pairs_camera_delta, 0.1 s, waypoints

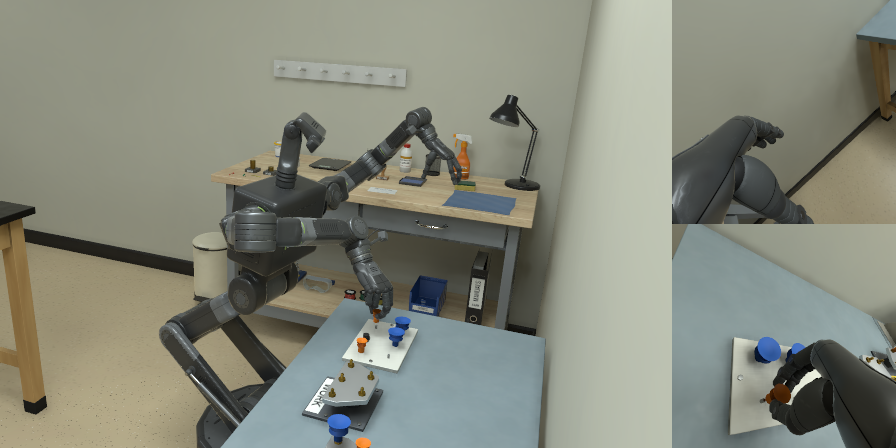R 109 231 1584, -4 95 32, 63 28 -73, 13, tips 15 31 124, 23 60 125, 6 60 125, -10 40 58, -21 40 53. L 361 -159 2097, -5 95 32, -86 -20 48, 96, tips 15 12 123, 21 -106 124, 4 -106 125, -13 -107 122, -28 -104 102. Base. Camera 1635, 4 -95 -32

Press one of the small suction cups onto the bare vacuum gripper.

R: position x=-7 y=-7 z=-76 rotation rx=+0.1 ry=-0.2 rz=-0.2 grip=-12 thumb thumb_x=+0 thumb_y=+10 thumb_z=-3 index index_x=-1 index_y=-5 index_z=-2 middle middle_x=+0 middle_y=-4 middle_z=-2 ring ring_x=-1 ring_y=+3 ring_z=-2 little little_x=+0 little_y=+1 little_z=-2 | L: position x=+0 y=+0 z=+0 rotation rx=+0.0 ry=+0.0 rz=-0.1 | base forward=+0 left=+0 turn_left=+0.0
